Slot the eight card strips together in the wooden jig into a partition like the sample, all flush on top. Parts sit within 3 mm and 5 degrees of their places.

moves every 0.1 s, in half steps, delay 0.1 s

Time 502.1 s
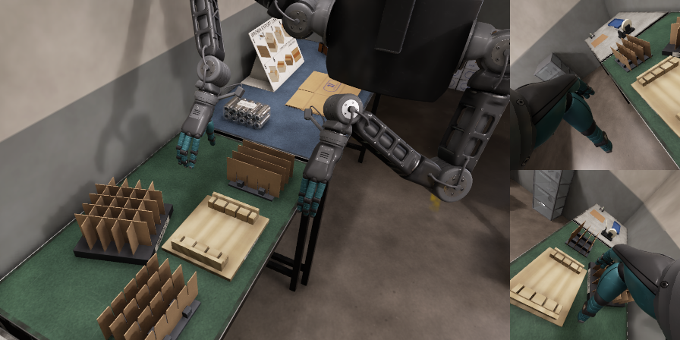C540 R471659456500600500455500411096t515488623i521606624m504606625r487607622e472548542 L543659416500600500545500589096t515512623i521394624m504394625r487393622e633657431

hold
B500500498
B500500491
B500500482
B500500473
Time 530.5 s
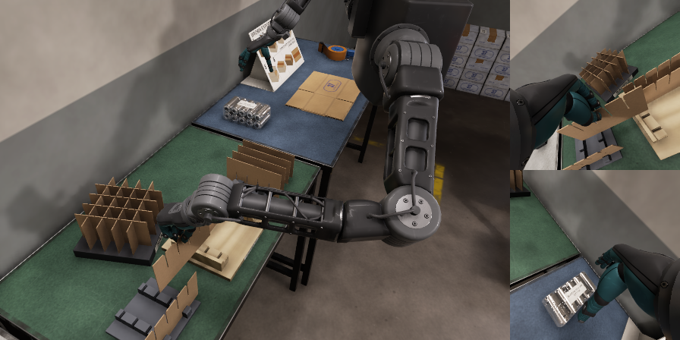C540 R510659596500600500400500504096t515488623i521606624m504606625r487607622e589547631 L468672396499600504589503455000t515460624i524448626m506447625r490458556e577624364

L548502592504500499500
L547502593506500500500
L545502593506500500500
L546504591504500499500
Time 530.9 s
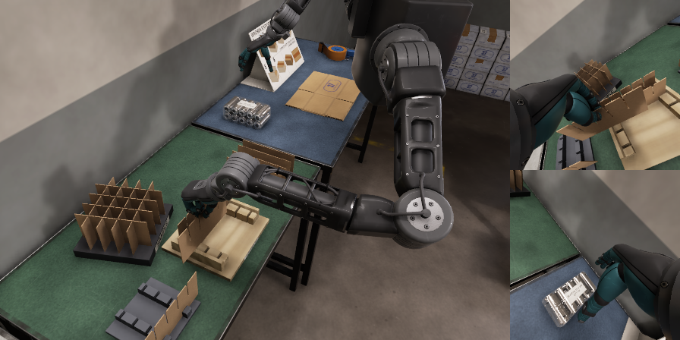C540 R510659596500600500400500504096t515488623i521606624m504606625r487607622e589548631 L478672416499600508590505456000t515460624i524448626m506447625r490458556e583626365

L544510584504502499500
L533520561
L520530534502500501500
L508526515
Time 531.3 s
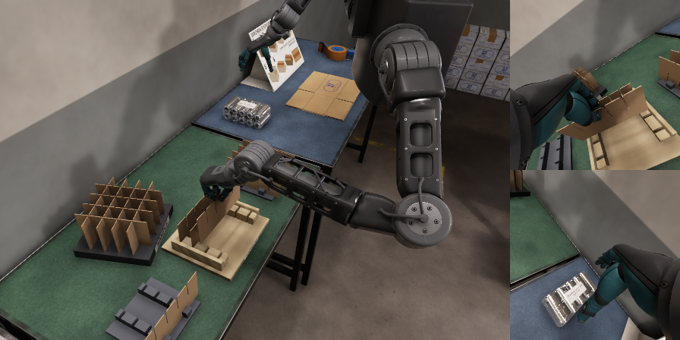C540 R510659596500600500400500504096t515488623i521606624m504606625r487607622e589548631 L485676429499600509589506455000t515460624i524448626m506447625r490458556e585631368

L503516505
L500506500
L501504498
hold
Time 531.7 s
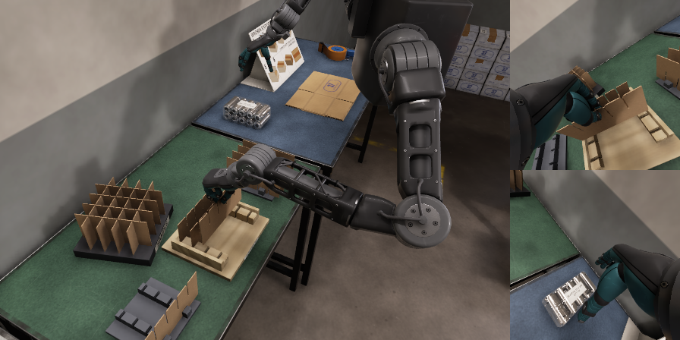C540 R510659596500600500400500504096t515488623i521606624m504606625r487607622e589548631 L486679430498600510589506455000t515460624i524448626m506447625r490458556e586632369

hold
hold
L499508497504494499500
L499518497507490498500
L501526498507492498500
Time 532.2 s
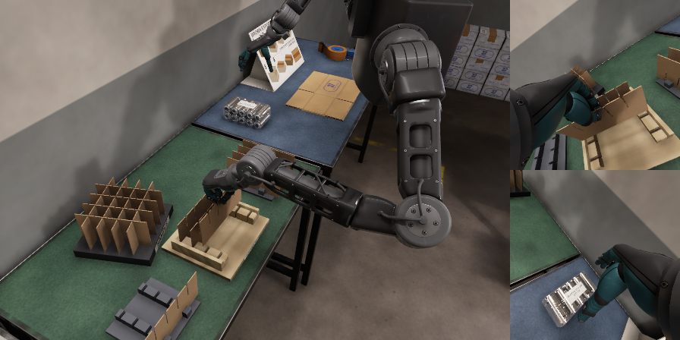C540 R510659596500600500400500504096t515488623i521606624m504606625r487607622e589548631 L486680430499599512591506458000t515460624i524448626m506447625r490458556e587633370

L500528500
L500524500
L500520500
L499516496
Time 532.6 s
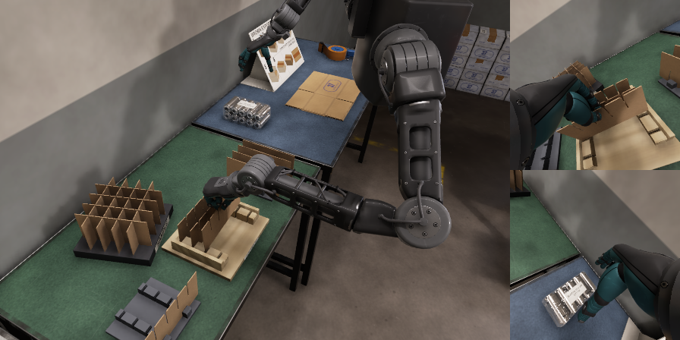C540 R510659596500600500400500504096t515488623i521606624m504606625r487607622e589548631 L486685430499599514592507460000t515460624i524448626m506447625r490458556e588635371

L496510492
L497508497495500503500
L501512504490500505500
L505520510490500505500
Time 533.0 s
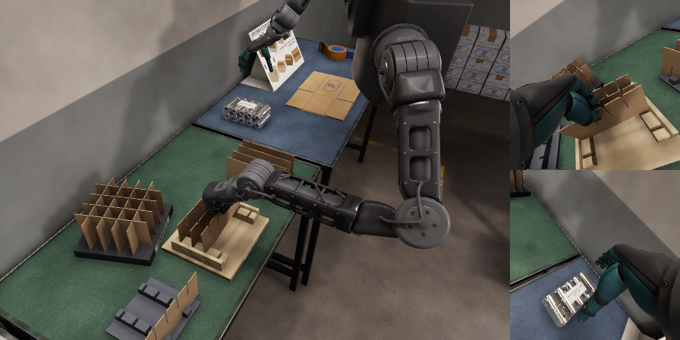C540 R510659596500600500400500504096t515488623i521606624m504606625r487607622e589548631 L485688429497599510591507460000t515460624i523448626m506447625r490458556e588636372

L506526513492500504500
L504526508495500503500
L503522505
L502514501497500501500
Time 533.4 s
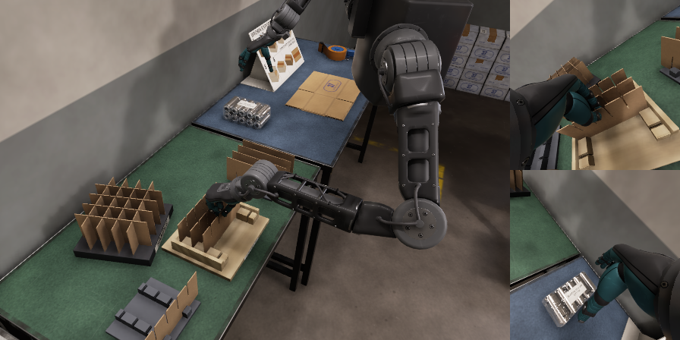C540 R510659596500600500400500504096t515488623i521606624m504606625r487607622e589548631 L486693431495600507591507460000t515460624i524448626m506447625r490458556e589639375

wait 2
L500500500t502492497i499504498m500503499r500499500
Lt501497499i500502499m500501499
Lt500501500i500499500m500499500r500501500
Lt500503500i500497500m500497500r500501500
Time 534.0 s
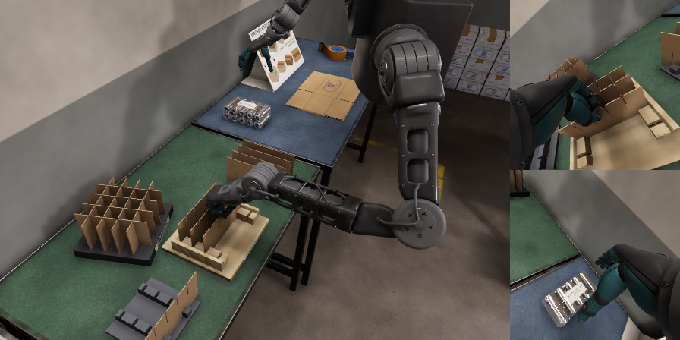C540 R510659596500600500400500504096t515488623i521606624m504606625r487607622e589548631 L486694431495600506591507460000t515461624i524447626m506446625r490458556e590639375

L500498500t500505500i500495500m500495500
Lt500507500i500491500m500493500r500501504
Lt500505500i500494500m500496500r500501506
Lt500502500r500500507
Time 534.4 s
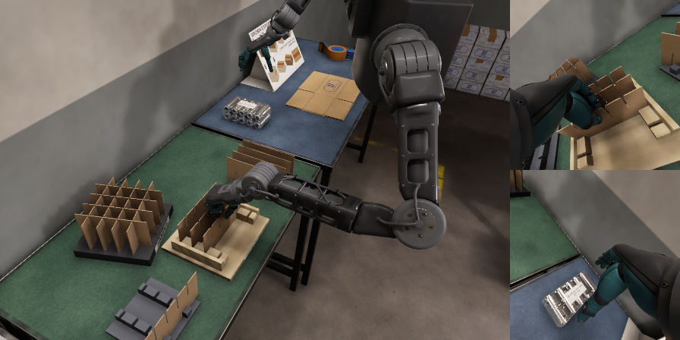C540 R510659596500600500400500504096t515488623i521606624m504606625r487607622e589548631 L486694431495600506591507460013t515467624i524439626m506439625r490459559e590639375

L500492500r500501506
L500474500
L496454488
L488434471r500500501
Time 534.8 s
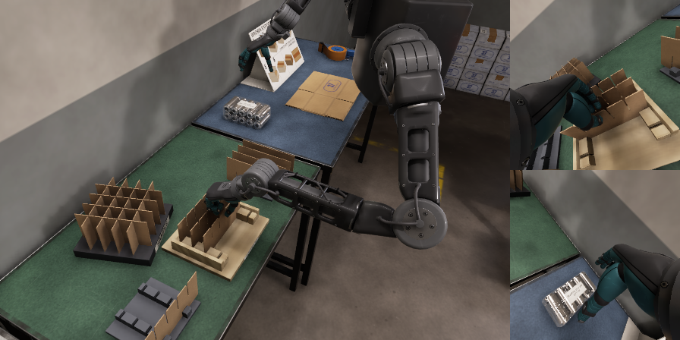C540 R510659596500600500400500504096t515488623i521606624m504606625r487607622e589548631 L486687429495600506591507460013t515467624i524439625m506439625r490460565e589637373

L482440446499502497500
L475464422
L469486408498502499500
L468496405496502499500
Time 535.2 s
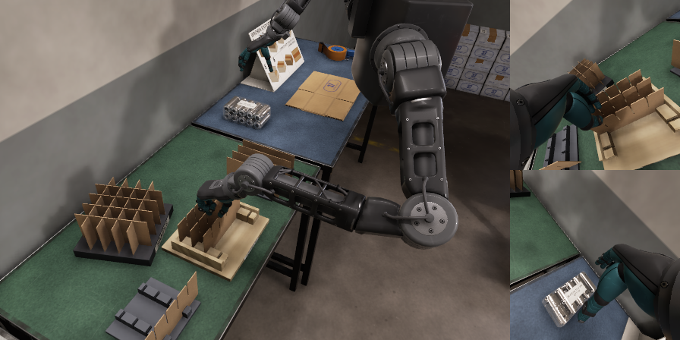C540 R510659596500600500400500504096t515488623i521606624m504606625r487607622e589548631 L481680415496600505591506458013t515467624i524439625m506439625r490460566e587627365

L467500403e487474483
L465502402499502497500
L464504404497502497500
L464502404496502499500
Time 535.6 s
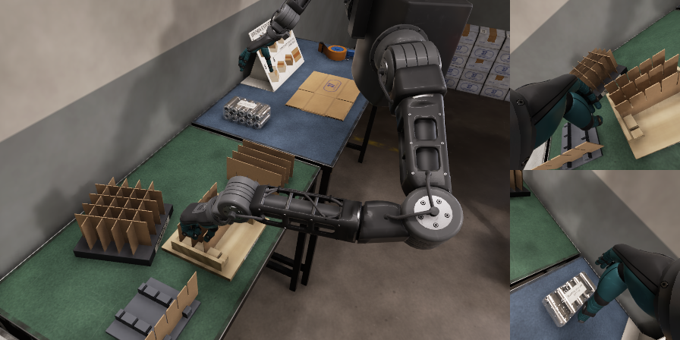C540 R510659596500600500400500504096t515488623i521606624m504606625r487607622e589547631 L474680394498600503590503457013t515467624i524439625m506439625r490460566e583622362

L466502405496502499500
L467502403
L466502405496502499500
L465508407
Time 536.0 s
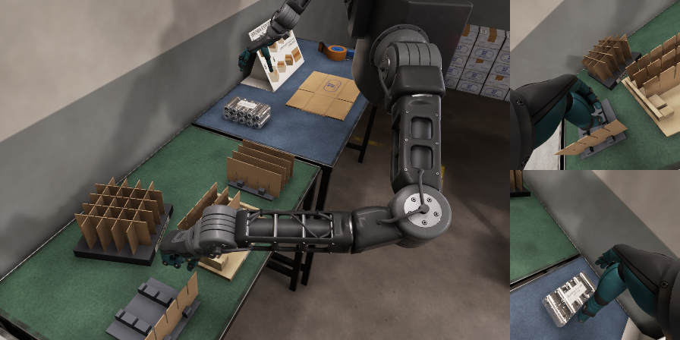C540 R510659596500600500400500504096t515488623i521606624m504606625r487607622e589547631 L466681373499600501590502456013t515467624i524439625m506439625r490460566e576622363

L471514421498502499500
L480522445
L489524469496500499500
L496520486
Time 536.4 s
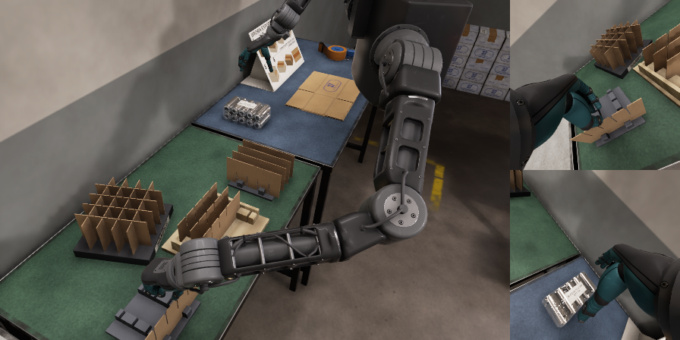C540 R510659596500600500400500504096t515488623i521606624m504606625r487607622e589547631 L462684360499600500589501455013t515467624i524439625m506439625r490460566e568624366

L499512496
L501504498500500500500
L500500500
hold
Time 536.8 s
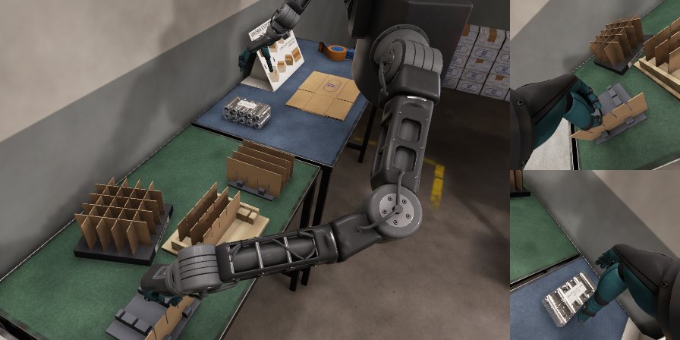C540 R510659596500600500400500504096t515488623i521606624m504606625r487607622e589547631 L461686359500600500589500455013t515467624i524439625m506439625r490460566e568625367

hold
L500512500
L502524501
L501534503
L501540503500498500500t500496500i500505500m500504501
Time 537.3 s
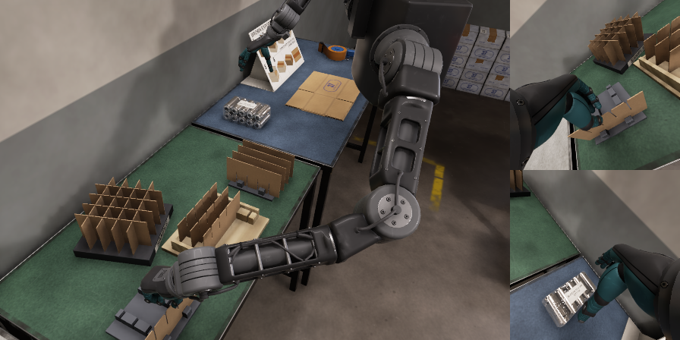C540 R510659596500600500400500504096t515488623i521606624m504606625r487607622e589547631 L462689359500600500589500455013t515467624i524439625m506439625r490460566e567627368

L499532502
L500518500t500496500i500506500m500505500
Lt500496500i500506500m500506500
L500502500t500496500i500506500m500506500
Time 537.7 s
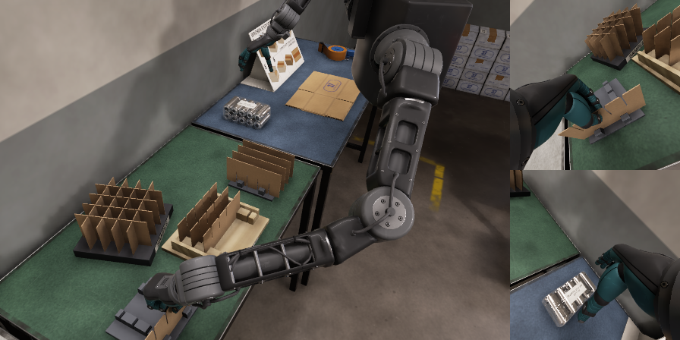C540 R510659596500600500400500504096t515488623i521606624m504606625r487607622e589547631 L462695360500600500589500455004t515463624i524445626m506444625r490460566e566629370

Lt500496500
Lt500498499m500501499
L500498500t501494497i499503498m500502498r500500499
L500486500t501489496i498505497m499504497r500500497
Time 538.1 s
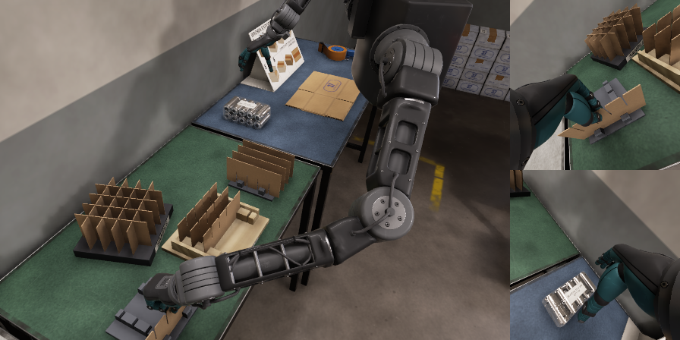C540 R510659596500600500400500504096t515488623i521606624m504606625r487607622e589547631 L462695360500600500590500455000t515462625i524448626m506448626r490460566e566629370

L500468500t501488496m499505497
L500440500r500500497
L503418503t501490497i499506498r500500497
L513412523503500499500
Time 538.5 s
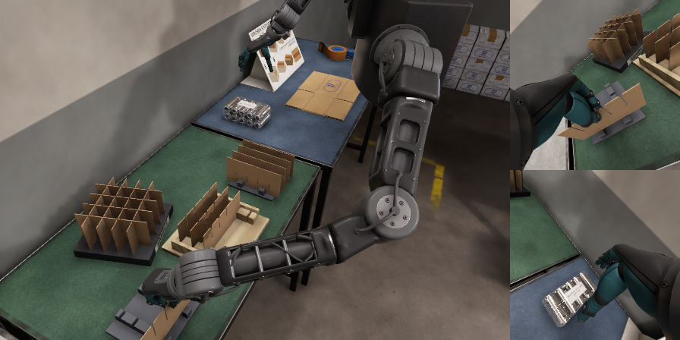C540 R510659596500600500400500504096t515488623i521606624m504606625r487607622e589547631 L462686360500600500590500455000t515460624i524448625m506448625r490460562e569624366

L527424551r500500497
L541454579504500499500
L549482594506500502500r500499497
L551498601506500502500
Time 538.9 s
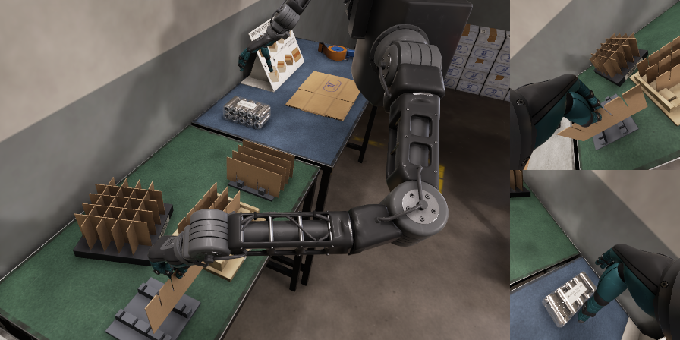C540 R510659596500600500400500504096t515488623i521606624m504606625r487607622e589547631 L468672372500600501590501456000t515461624i524448625m506448625r490460559e580617360

L550500598506500500500
L550500598506502500500r500499499
L550498598e534496499
L552498599504500499500e529502501
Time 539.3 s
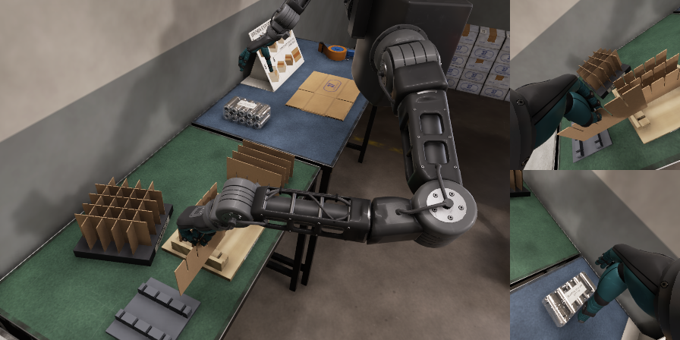C540 R510659596500600500400500504096t515488623i521606624m504606625r487607622e589547631 L479672394499600505589503455000t515461624i524448625m506448625r490458557e588616359

L551500601506500500500r500499499e527512507
L549502600506500502500
L547506595506500502500
L537520573
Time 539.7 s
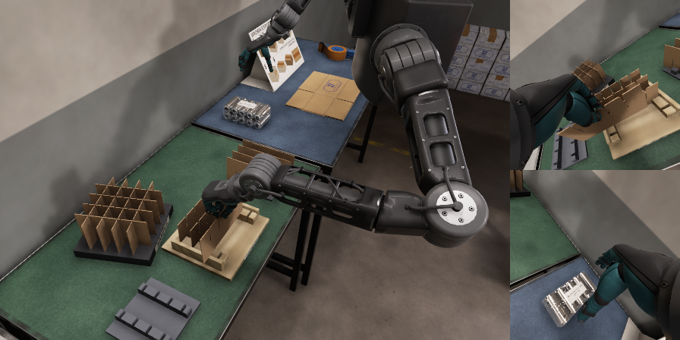C540 R510659596500600500400500504096t515488623i521606624m504606625r487607622e589548631 L490672416498600508589505456000t515461624i524448625m506448625r490457556e594620361

L524530548503500499500
L513528525
L503518509
L500510500
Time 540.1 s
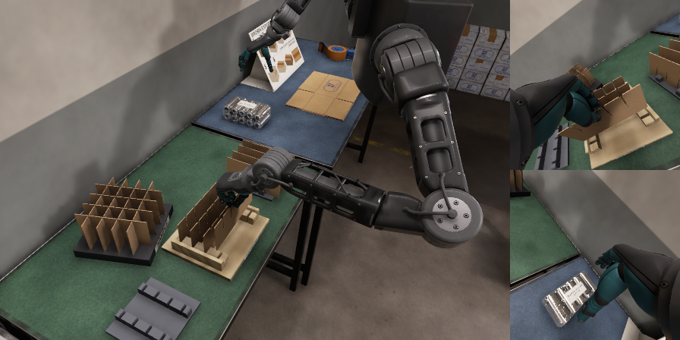C540 R510659596500600500400500504096t515488623i521606624m504606625r487607622e589548631 L495678425499600510590506456000t515461624i524448625m506448625r490457556e595625364

hold
L500502500
L500502500
hold
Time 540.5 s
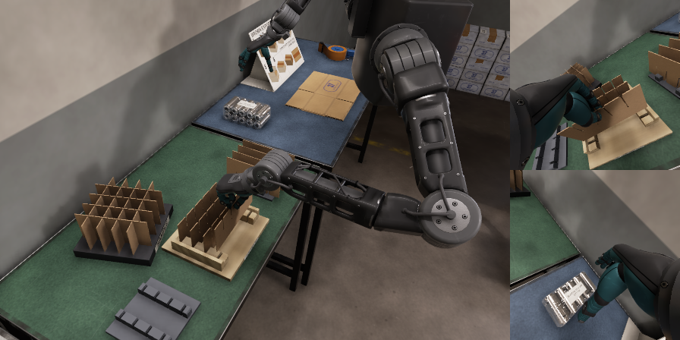C540 R510659596500600500400500504096t515488623i521606624m504606625r487607622e589548631 L495678425499600510589506456000t515461624i524448625m506448625r490457556e595625364

hold
L500510500
L501520503501498498500
L501526503
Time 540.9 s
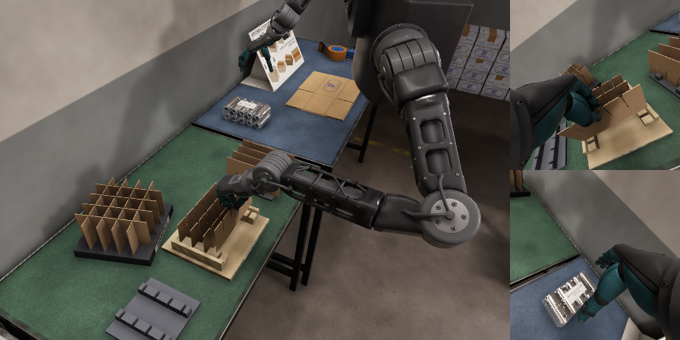C540 R510659596500600500400500504096t515488623i521606624m504606625r487607622e589548631 L495681426499600510590505456000t515461624i524448625m506448625r490457556e595626365

L500526500
L499524497
L499522497
L497516495m500504498
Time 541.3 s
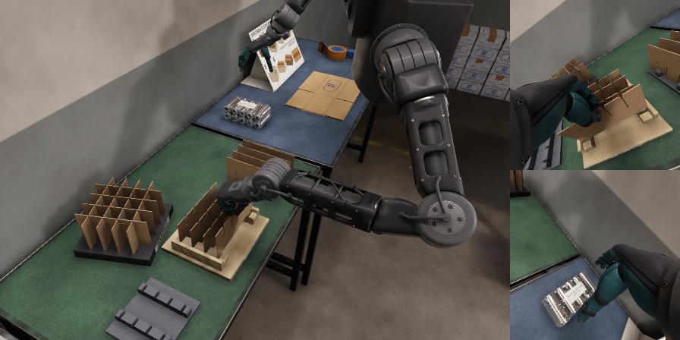C540 R510659596500600500400500504096t515488623i521606624m504606625r487607622e589548631 L495686425499599510590505456000t515461624i524448625m506448625r490457556e595628366

L496510492498500499500
L499510497496500501500
L503514505492500504500
L507520511490500505500
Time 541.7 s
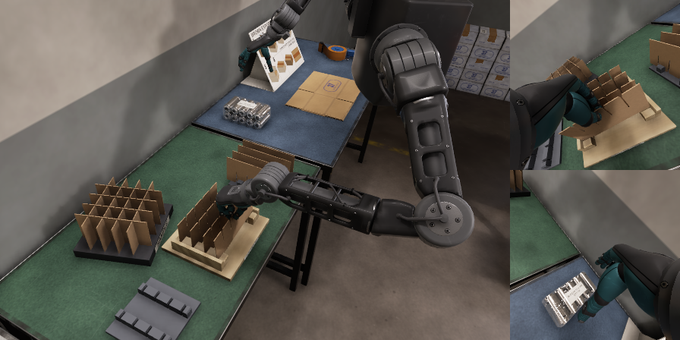C540 R510659596500600500400500504096t515488623i521606624m504606625r487607622e589548631 L495689425498600506590505456000t515460624i524448625m506448625r490457556e595629367

L507524511491500503500
L505526510495500503500
L508530509497500501500
Lt504489496
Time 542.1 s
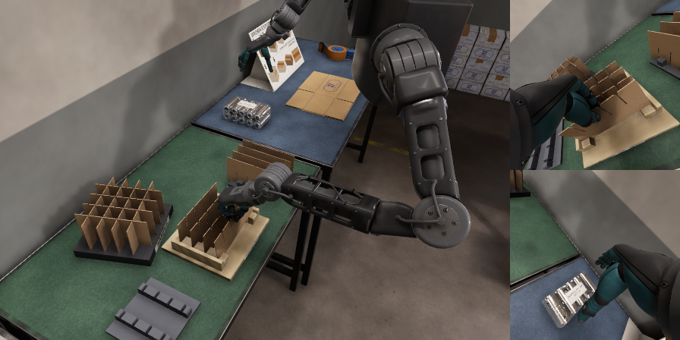C540 R510659596500600500400500504096t515488623i521606624m504606625r487607622e589548631 L495692426495600502590505456000t513461624i524449625m506448625r490457556e596632370

hold
L505510504
hold
L505508504
L503504503
L503498503
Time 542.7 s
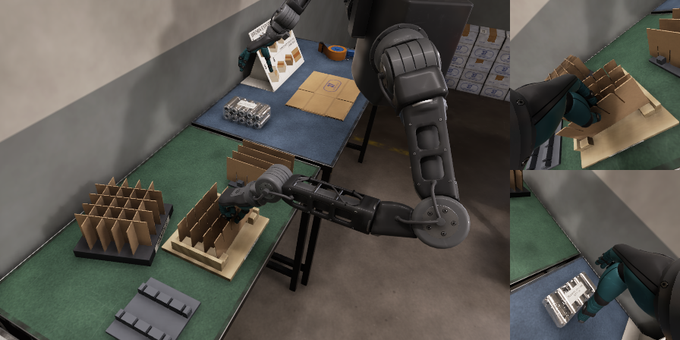C540 R510659596500600500400500504096t515488623i521606624m504606625r487607622e589548631 L495693426495600502590505456000t514461624i524449625m506448625r490457556e596633370

L503486503
L503472503
L501460503
L500452500497498501500
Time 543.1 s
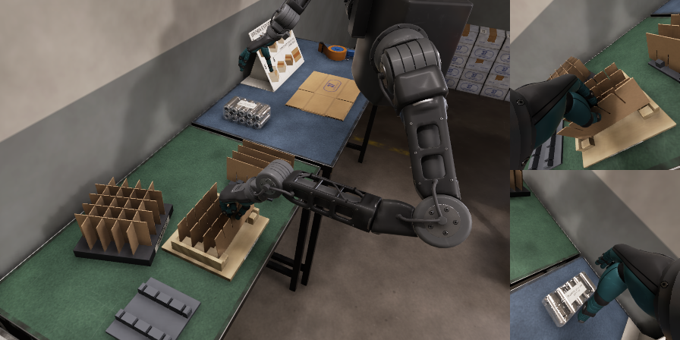C540 R510659596500600500400500504096t515488623i521606624m504606625r487607622e589548631 L495687427496600502590505456000t514461624i524449625m506448625r490457556e596631369

L502458501496498507500
L502472501494498511500
L501492503496498507500
L499504502
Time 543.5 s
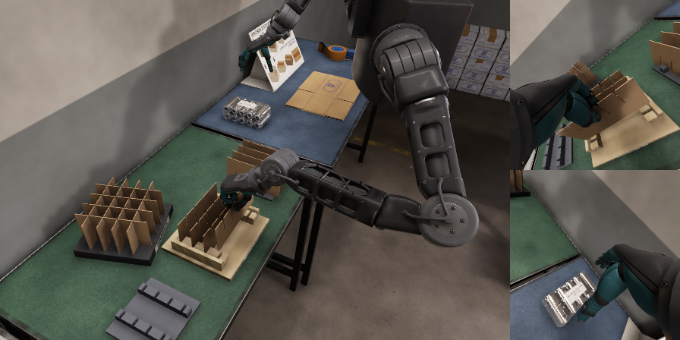C540 R510659596500600500400500504096t515488623i521606624m504606625r487607622e589548631 L496681427490600498590508457000t514461624i524449625m506448625r490457556e598630368

L498506499
Lt505489496i498506497
L500502500
hold
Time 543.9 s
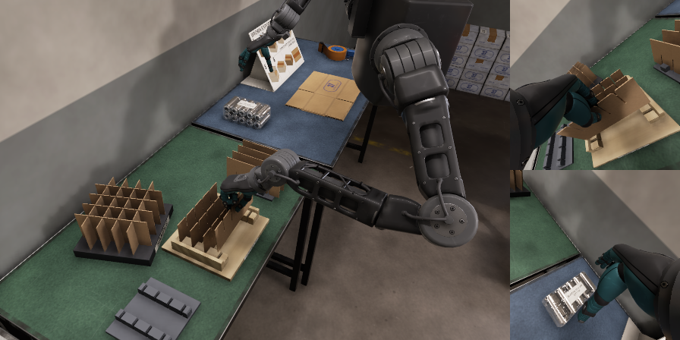C540 R510659596500600500400500504096t515488623i521606624m504606625r487607622e589548631 L495682427490600498590508457000t515460624i524448625m506448625r490457556e598630369

hold
hold
L500506500497498501500
L500514500
L502524501
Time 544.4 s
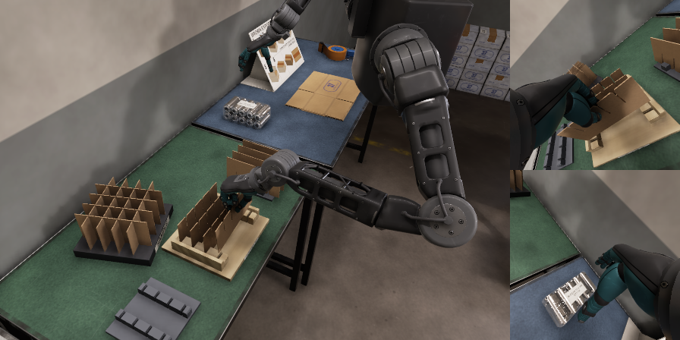C540 R510659596500600500400500504096t515488623i521606624m504606625r487607622e589548631 L495684427490599497590508458000t515460624i524448625m506448625r490457556e599632370

L500528500
L500526500
L498520499
L497514495
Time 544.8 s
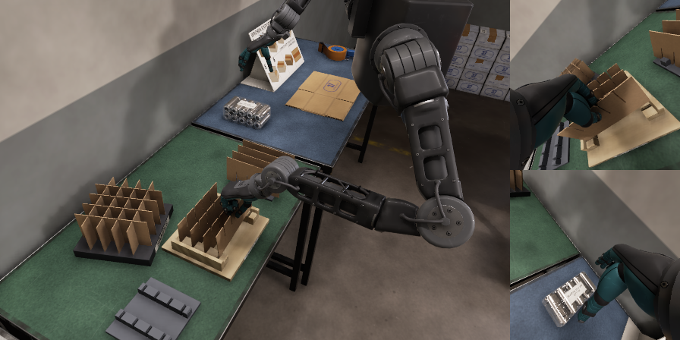C540 R510659596500600500400500504096t515488623i521606624m504606625r487607622e589548631 L495689427490599497590508458000t515460624i524448625m506448625r490457556e599633371

L496510492497500501500
L499510497495500503500
L503514505492500504500
L505520510490500505500
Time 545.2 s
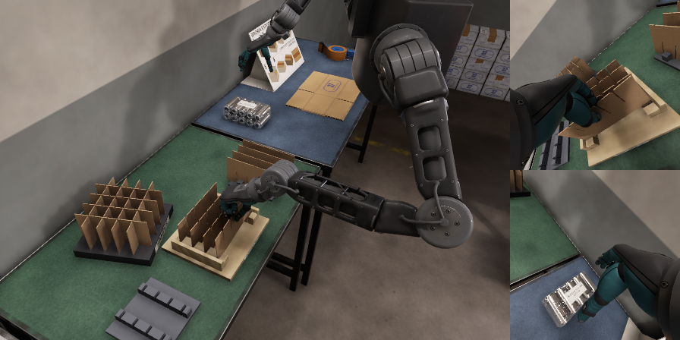C540 R510659596500600500400500504096t515488623i521606624m504606625r487607622e589548631 L495692426488599494590508458000t515460624i524448625m506448625r490457556e600635372

L505526510492500506500
L504526508495500503500
L503522503497500501500
L502512501
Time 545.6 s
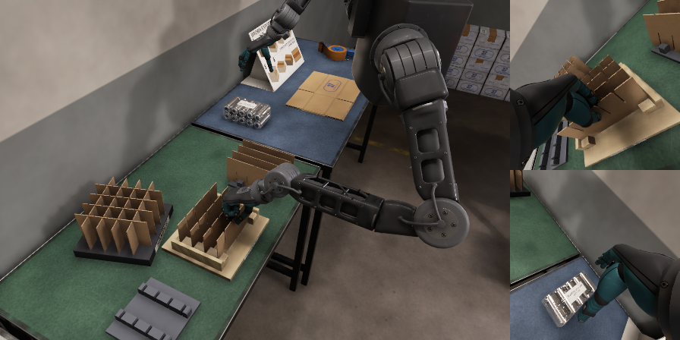C540 R510659596500600500400500504096t515488623i521606624m504606625r487607622e589548631 L496697427486598489590509457000t515460624i524448625m506448625r490457556e601638376

L502506501
hold
hold
L502500501t503492498i498505499m500503499
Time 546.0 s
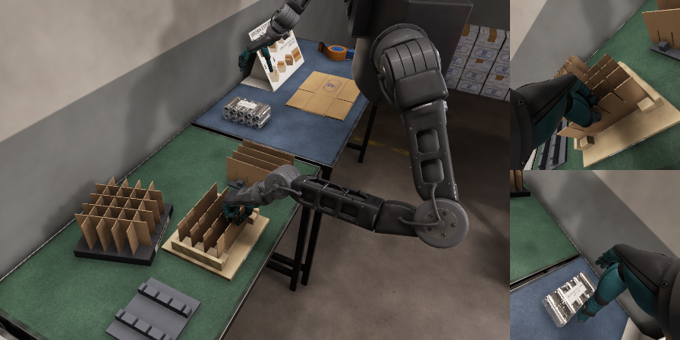C540 R510659596500600500400500504096t515488623i521606624m504606625r487607622e589548631 L496697427485598489590509457000t515460624i524448625m506448625r490457556e602639376

Lt501497499i499502499m500501499
L500500500t500501500i500499500m500499500
Lt500503500i501497500m500497500
Lt501505500i501495500m500495500
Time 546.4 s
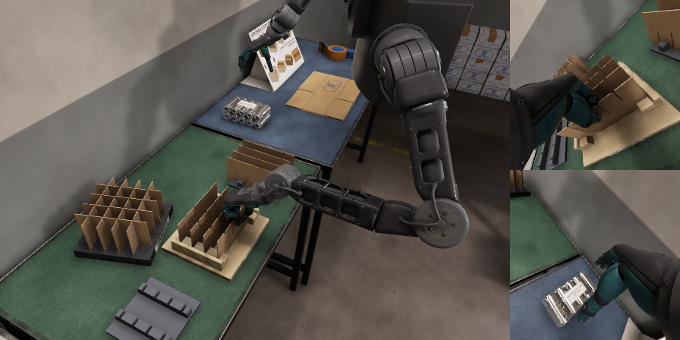C540 R510659596500600500400500504096t515488623i521606624m504606625r487607622e589548631 L496697427485598489590509457002t515463624i524446625m506445625r490457556e602639376

Lt501506500i500492500m500493500r500502504
Lt500503500r500503506
L500492500r500502508
L500474500
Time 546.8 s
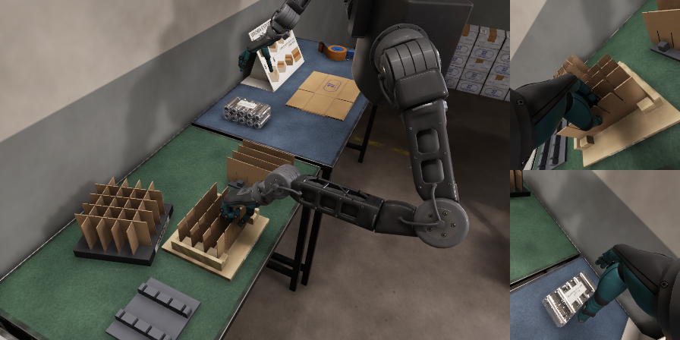C540 R510659596500600500400500504096t515488623i521606624m504606625r487607622e589548631 L496697428485598489590509457013t515467624i524439625m506439625r490460562e602638376

L501452504498502499500r500500504
L503428516499510497500t500501500
L508422532499518496500
L515448551497528495500
